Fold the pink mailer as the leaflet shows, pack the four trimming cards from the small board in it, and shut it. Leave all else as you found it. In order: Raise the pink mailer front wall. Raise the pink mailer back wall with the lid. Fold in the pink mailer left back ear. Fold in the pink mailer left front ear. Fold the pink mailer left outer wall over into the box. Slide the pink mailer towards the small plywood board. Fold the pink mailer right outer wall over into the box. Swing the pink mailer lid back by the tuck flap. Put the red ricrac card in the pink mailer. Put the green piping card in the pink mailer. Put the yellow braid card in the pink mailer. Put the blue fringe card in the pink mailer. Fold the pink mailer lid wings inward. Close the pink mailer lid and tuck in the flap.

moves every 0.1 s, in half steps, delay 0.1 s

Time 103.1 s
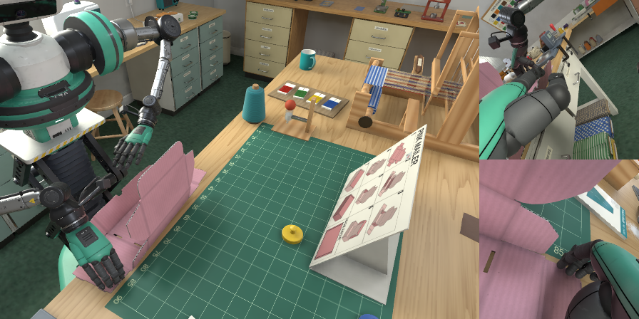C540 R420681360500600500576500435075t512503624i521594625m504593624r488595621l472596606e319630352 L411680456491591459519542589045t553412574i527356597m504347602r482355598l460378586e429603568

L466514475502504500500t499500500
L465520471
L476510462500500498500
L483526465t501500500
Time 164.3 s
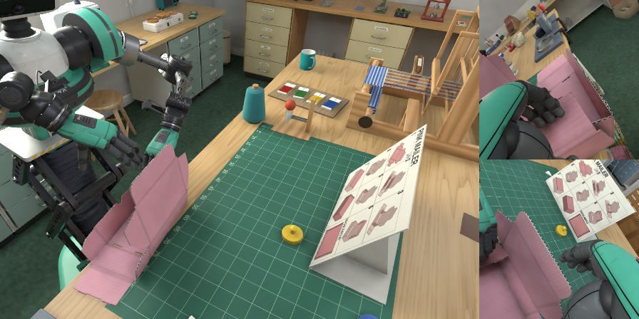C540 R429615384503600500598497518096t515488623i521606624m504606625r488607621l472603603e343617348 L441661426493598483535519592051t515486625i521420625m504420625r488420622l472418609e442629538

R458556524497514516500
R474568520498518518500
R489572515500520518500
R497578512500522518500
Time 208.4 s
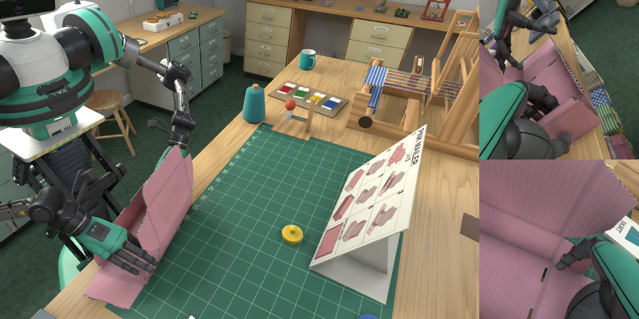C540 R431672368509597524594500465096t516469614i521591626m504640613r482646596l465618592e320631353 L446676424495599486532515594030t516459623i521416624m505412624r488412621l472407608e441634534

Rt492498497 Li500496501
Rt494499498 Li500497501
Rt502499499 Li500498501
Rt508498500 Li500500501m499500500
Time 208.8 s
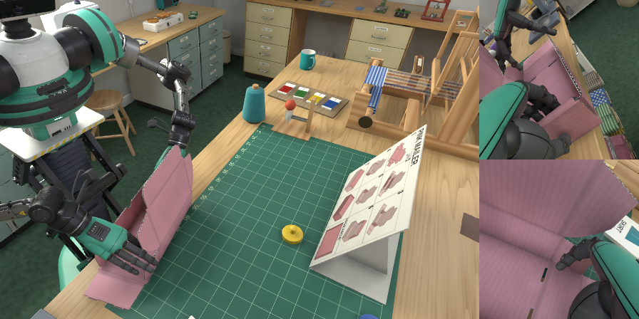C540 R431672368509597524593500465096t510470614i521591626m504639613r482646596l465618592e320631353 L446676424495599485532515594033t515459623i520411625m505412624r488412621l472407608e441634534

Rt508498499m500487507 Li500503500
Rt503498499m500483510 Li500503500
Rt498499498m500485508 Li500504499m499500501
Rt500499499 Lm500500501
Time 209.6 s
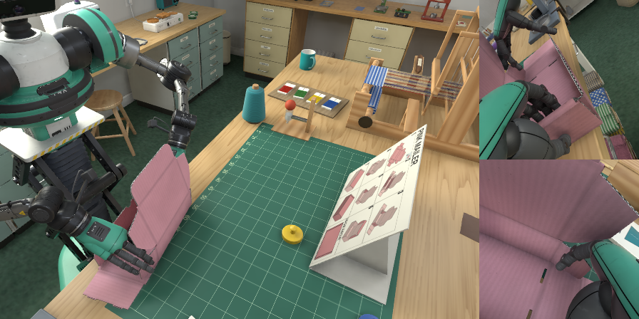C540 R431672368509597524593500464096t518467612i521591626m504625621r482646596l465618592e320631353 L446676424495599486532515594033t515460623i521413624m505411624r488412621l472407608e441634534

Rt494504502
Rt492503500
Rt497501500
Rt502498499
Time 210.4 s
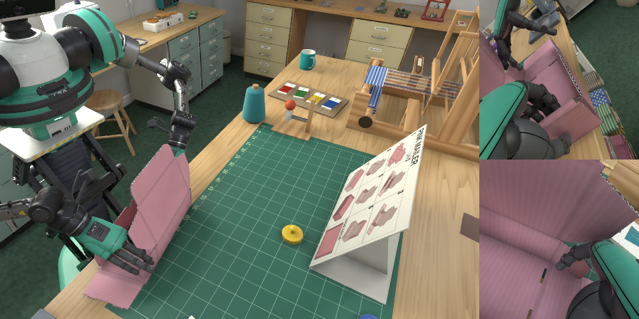C540 R431672368509597524593500465096t519469613i521591626m504625621r482646596l465618592e320631353 L445676424495599486532515594032t516460623i521414623m505412624r488412621l472407608e441634534

Lt500497499i501505501m499511502r498513501l497510503
Rt493501499 Lm499510502r499515499l501511502
Rt494502499 Li500504501m499512501r500517496l501506501
Rt496502500 Lm499513499r501518495l500501500
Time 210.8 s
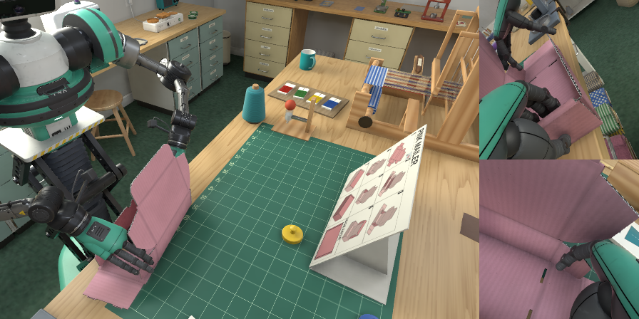C540 R431672368509597524593500464096t504470612i521591626m504625621r482646596l465618592e320631353 L445676424495599486532515593022t515459623i522421626m503424628r485426623l469419612e441634534

Lm501515496r502517494l500502499
Lm502516495r503516494
hold
Lt500496499m502515493r502510496l502506499
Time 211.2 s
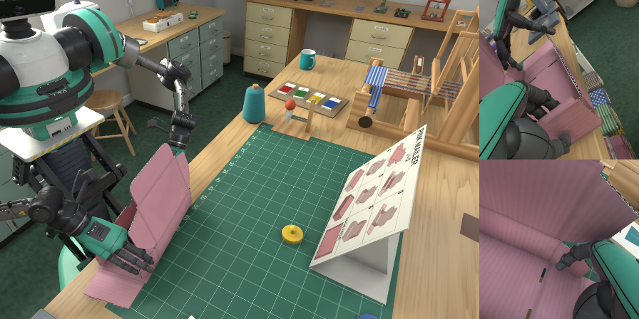C540 R431672368509597524593500464096t500472612i521591626m504624622r482646596l465618592e320631353 L445676424495599486532515593013t516460623i522424626m503440626r485440620l470424611e441634534

Lt500494498m501517491r501507497l502506499
Lt499493498m501517490r501505497l502506499
Rt484503497 Lm501516490r501504498l502504499
Lt501491497m504516490r501502499
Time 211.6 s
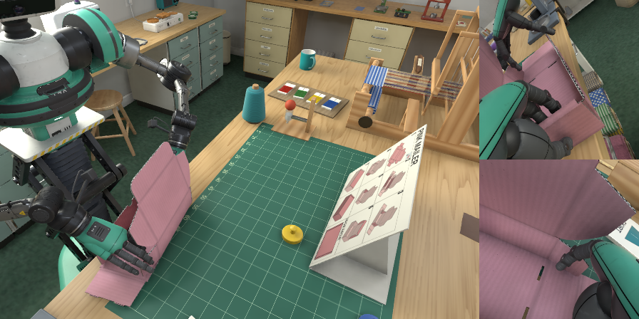C540 R431672368509597524594500465096t500472612i521591626m504624622r482646596l465618592e320631353 L445676424495599486532515593014t515464624i521424626m501445625r486444619l471430610e441634534

Rt485503496
Rt488502494
Rt497500498 L502500500
Rt504499502 Lm502507496r501505498
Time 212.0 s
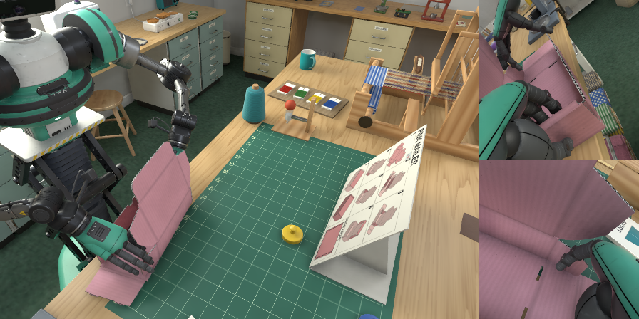C540 R431672368509597524594500465096t481475608i521591626m504624622r482646596l465618592e320631353 L445676424495599486532515593015t516465624i522424626m503446624r487445619l472432609e441634534

Rt508498504 Lm502510493r502507497
Rt507499503 Lm502512492r502509496
Rt506496500 Lm500515490
Rt506494499 Lm499516490
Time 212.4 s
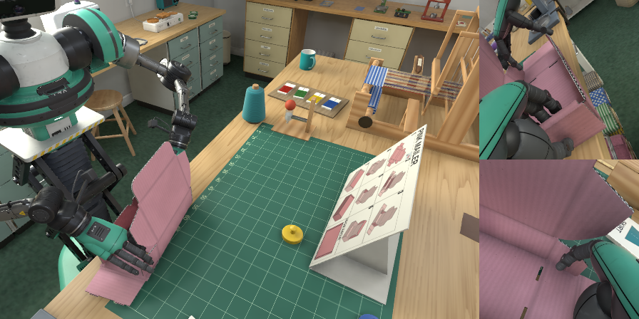C540 R431672368509597524594500465096t485479612i521591626m504623622r482646596l465618592e320631353 L446676424495599486532515593015t517465624i522424626m506446624r488446618l472432609e441634534

Rt505496499 Lm497516490r501506497
Rt501498499
Rt498498498 L500500500502500500500
Rt497500499 L500500500506500497500
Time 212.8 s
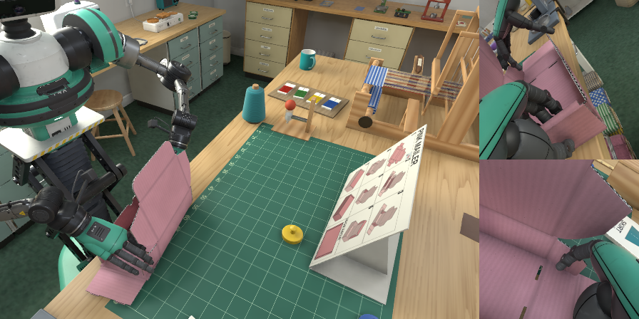C540 R431672368509597524594500465096t491473611i521591626m504623622r482646596l465618592e320631353 L446676424495599486532515593016t517466624i522424626m506448623r488447618l473432609e441634534

L500500500500500500500
Rt499501500
hold
hold
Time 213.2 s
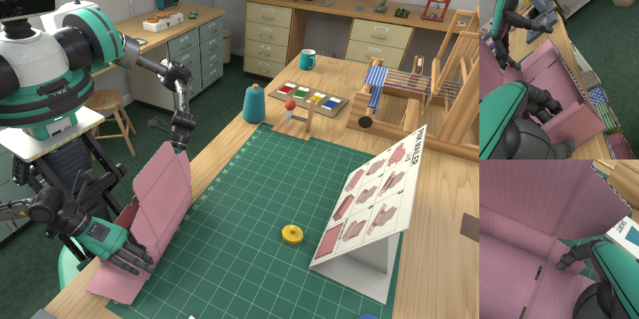C540 R431672368509597524594500465096t489473610i521591626m504623622r482646596l465618592e320631353 L446676424495599487533514593016t517467624i522424626m506448623r488448618l473432609e441634533

hold
hold
L500500500504498498500
L500502498510498497500
L498504496514500497500
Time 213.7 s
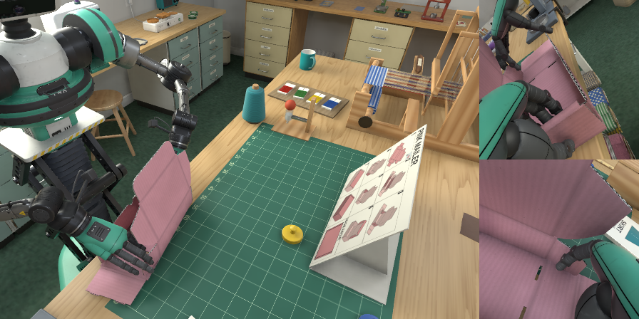C540 R431672368509597524594500465096t488474610i521591626m504623622r482646596l465618592e320631353 L446676424495599488533513593016t517467624i522424626m506448623r488448618l473432609e442634533

L498504496514500495500
L498504498514500495500m498502499
L500504500514498495500m498502498r501505497
L500506498514498497500m498503497
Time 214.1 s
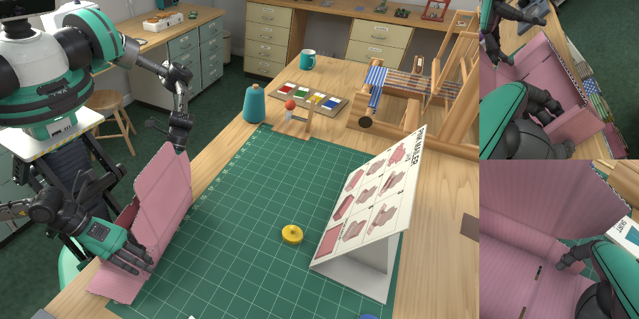C540 R431672368509597524593500465096t488474610i521591626m504623622r482646596l465618592e320631353 L446676424498600498534503594016t517467625i522424626m506449623r488449617l473432609e444633529

L500506498514498495500m499506496
L500508498514500497500m500508496
L500508500510500497500m502510496
L500506502506498499500
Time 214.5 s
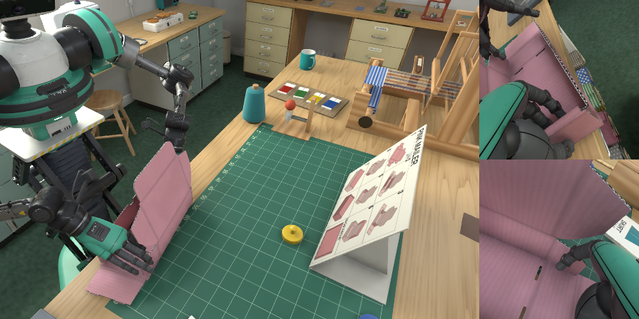C540 R431672368509597524593500465096t488474610i521591626m504623622r482646596l465618592e320631353 L445677424501600507533493594016t516467624i522424626m502448622r489449617l473432609e445633525

L500506502
Lm501502499
Lm500503499
Lm500504498
Rt514501505 L500506502500500500500m500507497
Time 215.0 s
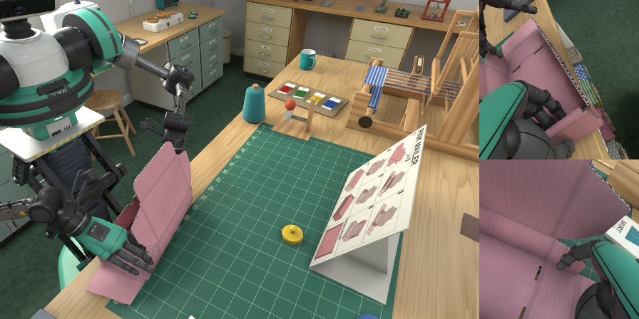C540 R431672368509597524594500465096t488474610i521591626m504623622r482646596l465618592e320631353 L446677424502600510533490594016t517467625i522424626m505448623r489449616l473432609e446633523

Rt514502506 Lm500508496
Rt511504506 Lm500510496
Rt507505505m500498501
Rt509502503
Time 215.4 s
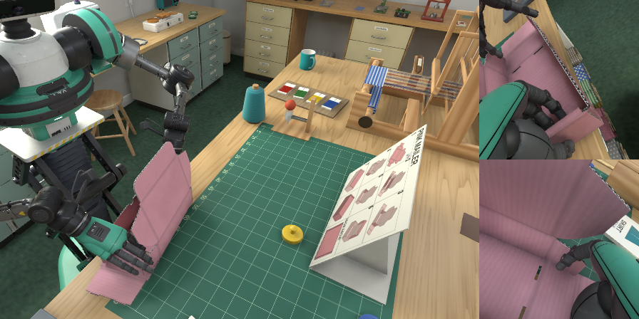C540 R431672368509597524594500465096t500476616i521591626m504623622r482646596l465618592e320631353 L446677424502600510533490594016t517467625i522424626m503449622r489450616l473432609e446633523

Rt509498501m501496502
Rt508495499m501494502
Rm501495502
hold
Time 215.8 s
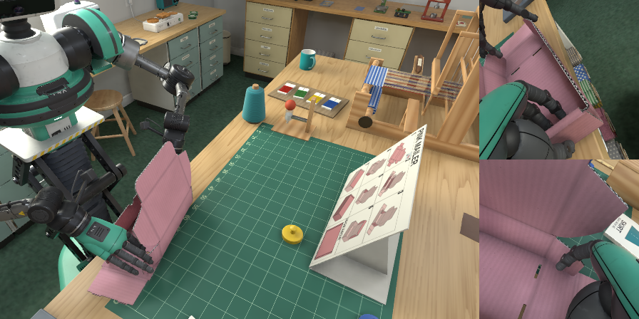C540 R431672368509597524594500465096t509480619i521591626m505622623r482646596l465618592e320631353 L445677424502600510533490594016t516467625i522424626m502449623r489451616l473432609e446633523

hold
hold
Rt522498499
Li499513499m502501498
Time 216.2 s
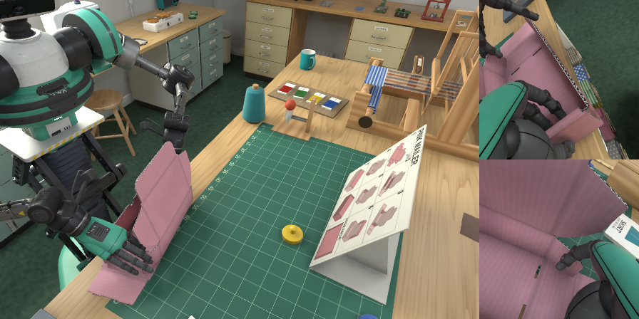C540 R431672368509597524594500465096t511477618i521591626m505621623r482646596l465618592e320631353 L445677424502600510533490594016t516467625i522424626m502449623r489451616l473432609e446633523

Rt518499499 Li500512500
Rt509501500m501498501 Li500512499m502502496
Rt505501500m503498501 Li500513498m502505497
Rt504500499m505498500 Li499513497m501507497
